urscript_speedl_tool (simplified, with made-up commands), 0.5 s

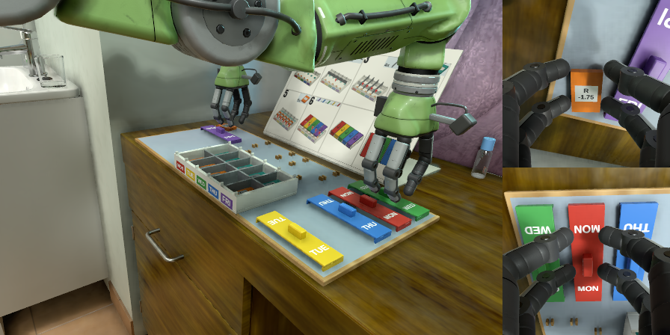R 236 240 512, 0 100 0, -80 0 -60, 20, tips 18 -18 147, 18 18 147, -18 18 146, -18 -18 146. L -45 267 973, 0 100 0, -61 0 -80, 28, tips 18 22 146, 18 -22 146, -18 -22 147, -18 22 147. Base. Camera 309, 2 39 92, 100 -4 0

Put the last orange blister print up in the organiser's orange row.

right: speedl(in_tool([0.000, 0.000, 0.000, 0.00, 0.00, 0.00]), a=5)
right: rq_move(214)
right: set_thumb([0.000, 0.000, 0.000])
right: set_index([0.000, 0.000, 0.000])
right: set_middle([0.000, 0.000, 0.000])
right: set_ring([0.000, 0.000, 0.000])
left: speedl(in_tool([0.001, 0.000, 0.015, 0.00, 0.00, 0.00]), a=5)
left: rq_move(199)
left: set_thumb([0.000, 0.000, 0.000])
left: set_index([0.000, 0.000, 0.000])
left: set_middle([0.000, 0.000, 0.000])
left: set_ring([0.000, 0.000, 0.000])
set_base([0.000, 0.000, 0.000])
